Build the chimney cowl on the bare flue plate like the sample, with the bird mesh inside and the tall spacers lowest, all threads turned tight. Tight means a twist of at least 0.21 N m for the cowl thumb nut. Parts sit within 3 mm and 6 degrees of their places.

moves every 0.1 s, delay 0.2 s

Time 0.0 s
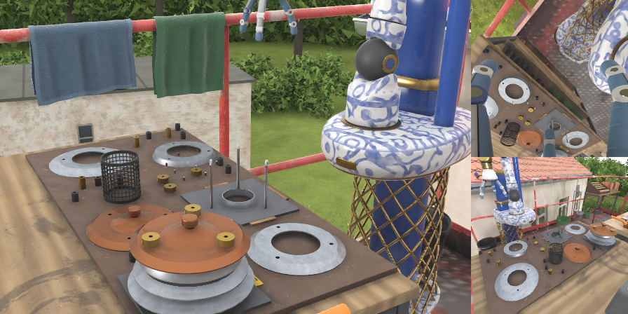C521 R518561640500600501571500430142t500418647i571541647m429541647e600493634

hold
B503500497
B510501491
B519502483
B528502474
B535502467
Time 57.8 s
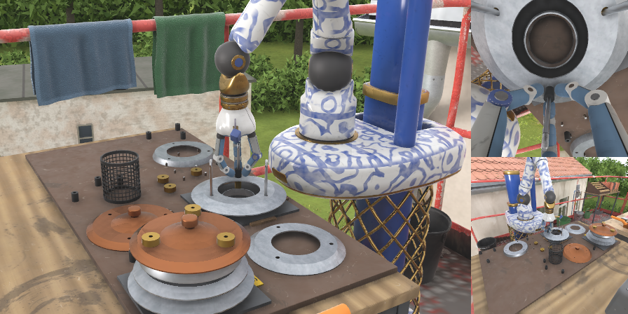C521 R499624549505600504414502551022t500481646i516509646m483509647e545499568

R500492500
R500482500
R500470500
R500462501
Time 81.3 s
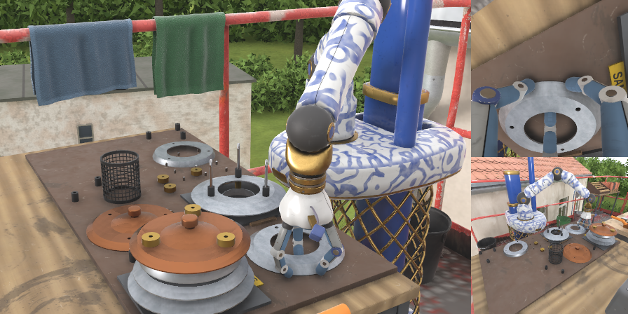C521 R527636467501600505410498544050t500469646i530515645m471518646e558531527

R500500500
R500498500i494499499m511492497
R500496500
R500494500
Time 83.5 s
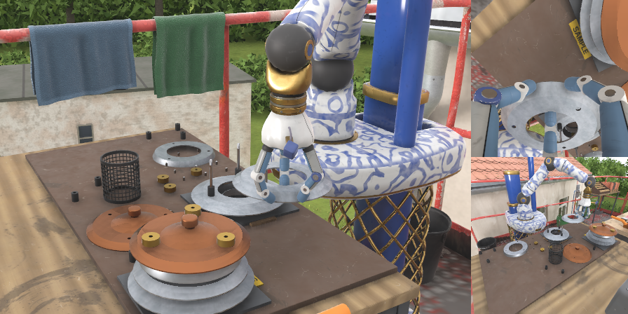C521 R520606477502600505415499553048t500471646i529514646m471519647e557513543

R474498537501511499500e493489515
R471500540501511500500
R471501541502511500500
R472501539502511500500
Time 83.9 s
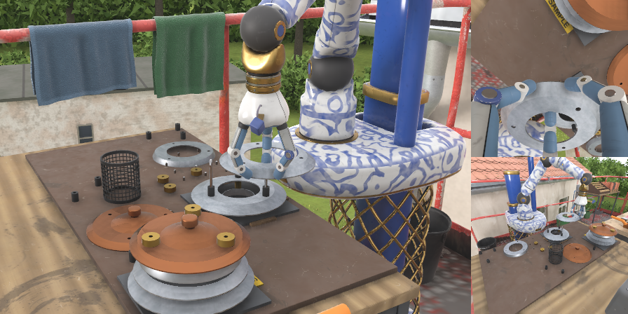C521 R509600492503600506425499566048t500471646i529515646m471519647e554508549

R475502535502511500500
R480502528502509500500
R485502520501506500500
R492505512501503500500i491502498m514490495
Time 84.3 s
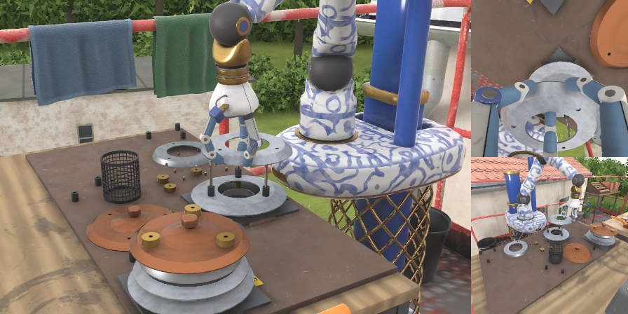C521 R497601510505600506437498578048t500471646i529515646m471519647e550504555

R497506505
R499504501
R500501500
hold
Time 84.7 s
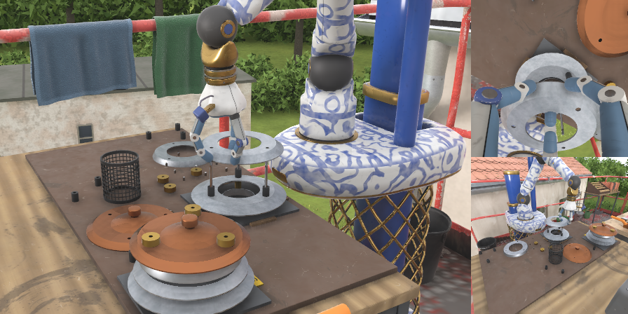C521 R493603516505600507441498581048t500471646i529515646m471519647e548504556

hold
R500501499
R500503499
R500506499500500500500
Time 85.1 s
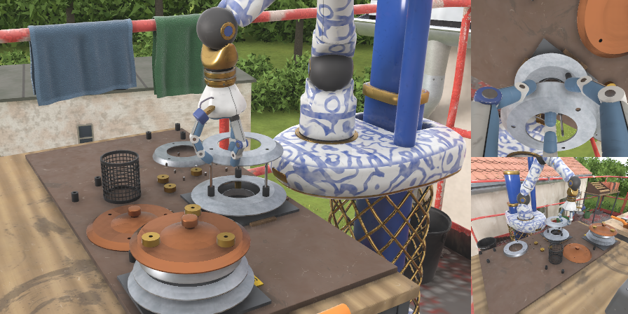C521 R493604516505600507441497581048t500471646i529515646m471519647e548504556

R500507500
R500506500
R500503500
R500501500500499500500
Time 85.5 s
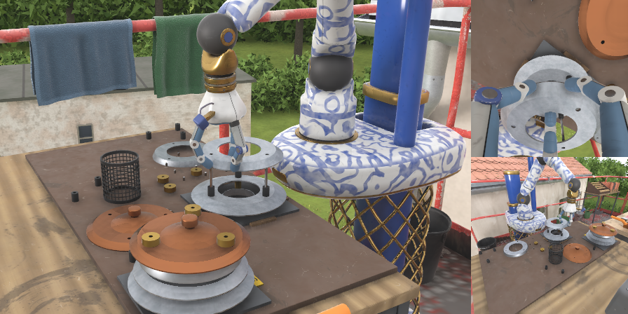C521 R493606515505600507441497581048t500471646i529515646m470519647e548505555

hold
Rt500505498i491502498m515490494
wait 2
R500502501500501499500
R500504501
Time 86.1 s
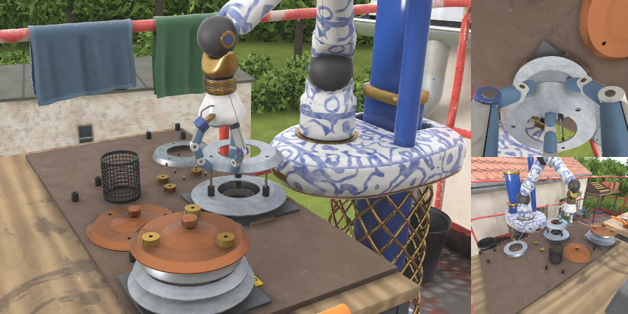C521 R493607515505600506441498580048t500471646i529515645m470519647e548505554

R500505500
R500504500
R500502500
hold
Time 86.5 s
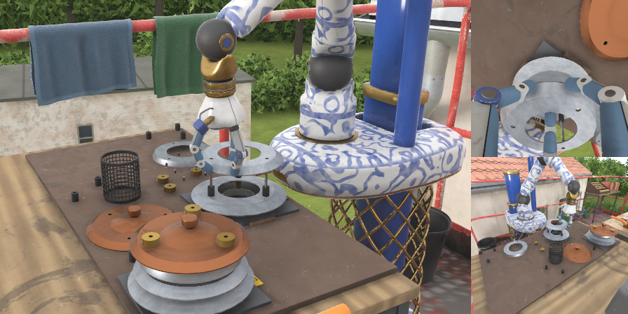C521 R493609515505600506441498581048t500471646i529515645m471519647e547505554

hold
R500500501499500500500
R500502501
R500503500500499500500
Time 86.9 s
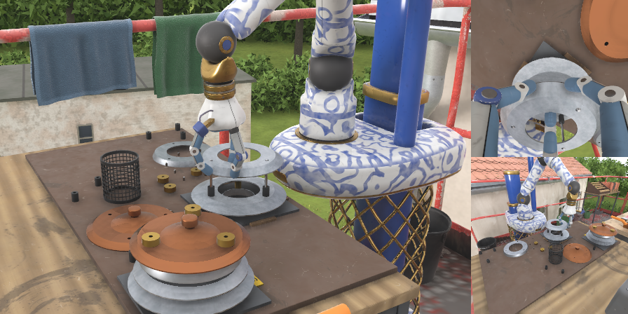C521 R493610515505600506441498581048t500471646i529515645m471519647e547506553

R500504500
R500504500
R500503500
hold
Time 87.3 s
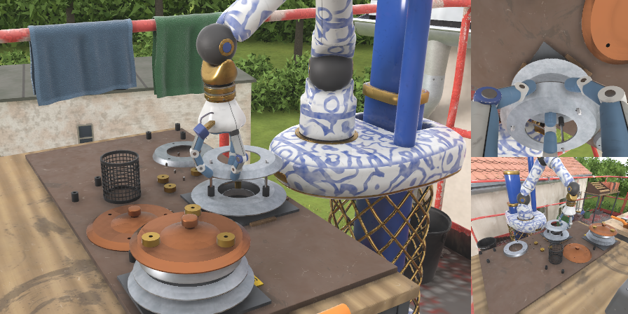C521 R493611515505600505440499580048t500471646i529515645m471519647e547506553

hold
hold
hold
R500504501501500501500
R499510501
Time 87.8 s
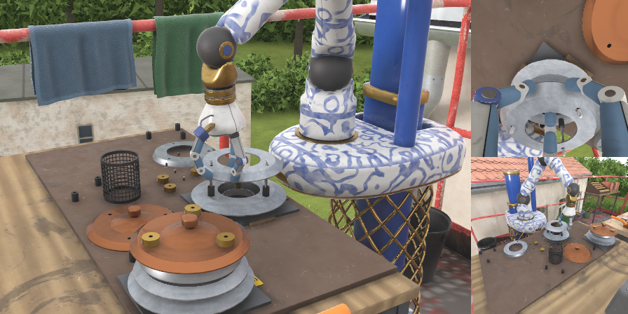C521 R493612515505600505441499580048t500471646i529515645m471519647e547506553

R500516500
R500519500
R500517500
R500513500
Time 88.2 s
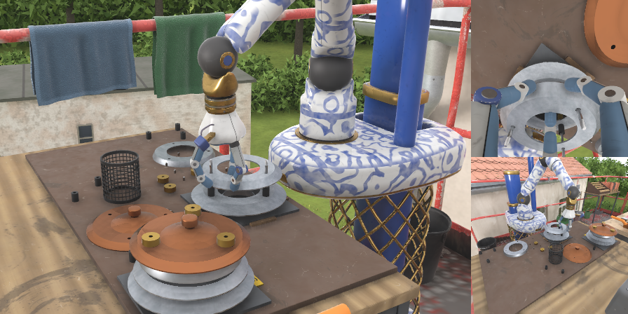C521 R493618516504600506441498580048t500471646i529515645m471519647e546508550

R500509500
R500505500t500503499i494501498m512493496
R500502500t500501500i498501500m504498499
Rt500499500i501500500m499500500
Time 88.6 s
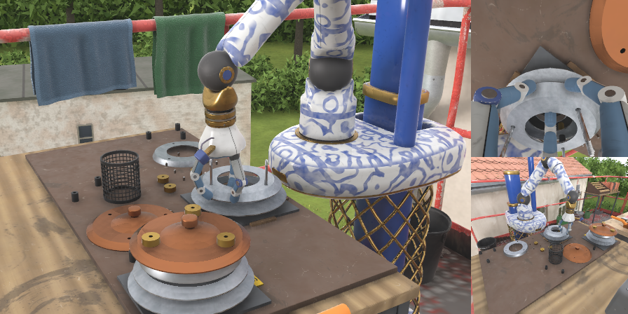C521 R493623515504600506441498580048t500471646i529515645m471519647e545510547

Ri501501500m499500500
Rt500498500i502501500m498501500
Rt500497500i503502500m498501500
Rt500492500i505504500m495502500
Rt500490501i506504501m495502500
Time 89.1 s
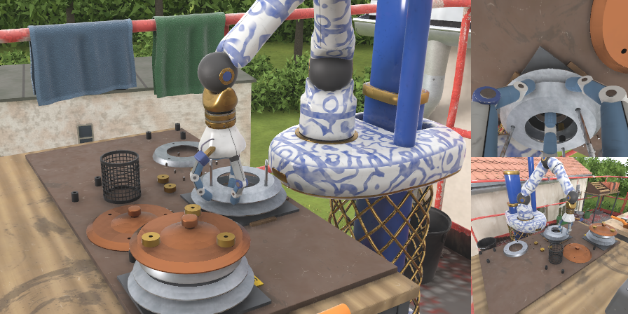C521 R493624515504600506441498580052t500469646i530516645m469520647e544510547

Ri504503501m496501500
Ri502502501m498500500
Rt500498500
hold
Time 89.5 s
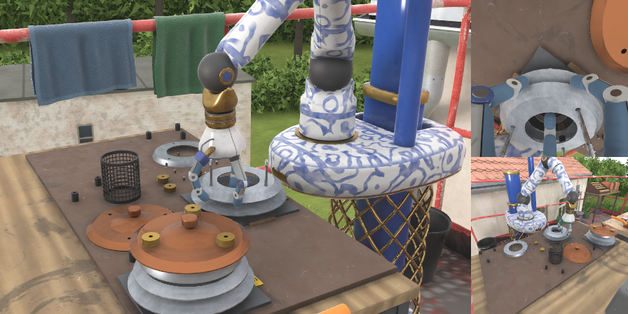C521 R493624515504600506441498580067t500459647i536520647m464521647e544510547

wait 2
R500492500
R498484498500501500500t500503500i497499500m503498500
R490480490499505501500t500509500i493496500m508496500
R480479480499509501500t500512500i489494500m511494500
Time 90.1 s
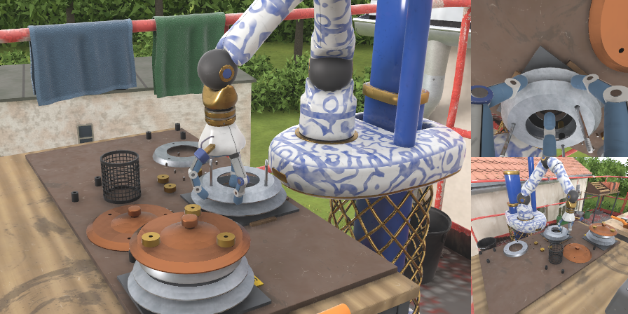C521 R493622515504600506441498580068t500458647i536520647m464521647e545510548

R471484471499513501500t500512500i489494500m511494500
R465489465499516502500t500508500e486525474
R462491462499517502500t500505498i495497498m505496498
R462490461499518502500t500502500i498499500m502498500
